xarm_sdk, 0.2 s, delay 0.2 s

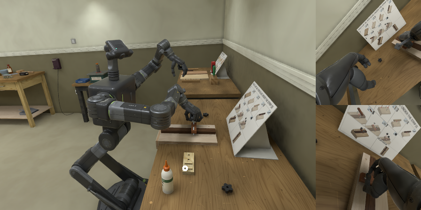R 475 67 924, 0 0 -100, 99 -14 0, 9, tips 17 31 106, 18 65 108, 6 45 64, -10 42 57, -22 41 52. L 349 312 1161, 0 0 -100, -100 7 0, 49, tips 15 -15 125, 23 -79 125, 6 -79 125, -10 -40 66, -21 -39 60. Base. Camera 593 -993 1466, -28 89 -37, 96 27 -7
right.set_servo_cartesian([475.0, 66.9, 924.2, -179.8, 0.0, 81.8])
right.set_gripper_position(77)
right.move_thumb(17.4, 31.2, 106.0)
right.move_index(17.7, 65.1, 107.9)
right.move_middle(6.2, 44.6, 64.3)
right.move_ring(-10.4, 42.2, 57.1)
right.move_little(-21.7, 40.9, 52.4)
left.set_servo_cartesian([348.7, 312.0, 1161.3, 179.9, 0.1, -94.3])
left.set_gripper_position(437)
left.move_thumb(15.2, -14.6, 124.7)
left.move_index(23.5, -78.9, 125.2)
left.move_middle(6.4, -79.0, 125.0)
left.move_ring(-10.1, -40.1, 65.8)
left.move_little(-21.1, -38.8, 59.6)
base.move(0.0, 0.0, 0.0)

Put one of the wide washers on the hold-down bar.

right.set_servo_cartesian([474.6, 67.0, 911.9, -179.8, 0.0, 81.8])
right.set_gripper_position(0)
right.move_thumb(17.8, 35.2, 104.6)
right.move_index(17.6, 61.9, 107.1)
right.move_middle(6.2, 44.6, 64.2)
right.move_ring(-10.6, 42.4, 56.7)
right.move_little(-21.4, 40.8, 52.4)
left.set_servo_cartesian([349.0, 312.1, 1161.2, 180.0, 0.1, -94.3])
left.set_gripper_position(435)
left.move_thumb(14.9, -14.5, 124.9)
left.move_index(23.5, -78.8, 125.2)
left.move_ring(-10.1, -40.1, 65.4)
left.move_little(-20.9, -38.8, 59.7)
base.move(-0.1, -0.1, 0.0)
